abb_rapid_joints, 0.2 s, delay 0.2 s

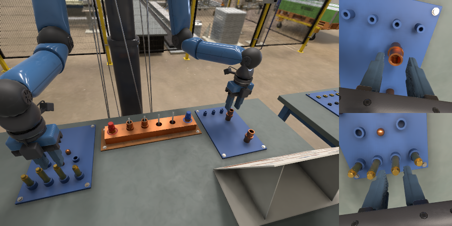R joints 4 22 74 0 -96 -4, 570 -247 104, 0 0 -100, -1 100 0, 28. L joints 33 7 92 0 -98 -32, 413 434 81, 0 0 -100, -1 100 0, 38. Torso joints 845. Base. Camera 912 -15 539, -72 22 -65, 25 97 5
T_ROB_R: MoveAbsJ [3.7,22.2,74.1,0.2,-96.4,-4.4], vmax, fine, tool0;
T_ROB_R: g_MoveTo 27.7;
T_ROB_L: MoveAbsJ [33.1,6.5,91.9,-0.1,-98.2,-32.5], vmax, fine, tool0;
T_ROB_L: g_MoveTo 37.6;
Set_torso [845.0];
Set_base [0.0,0.0,0.0];

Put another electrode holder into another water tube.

T_ROB_L: MoveAbsJ [33.1,6.6,90.2,-0.1,-96.6,-32.5], vmax, fine, tool0;
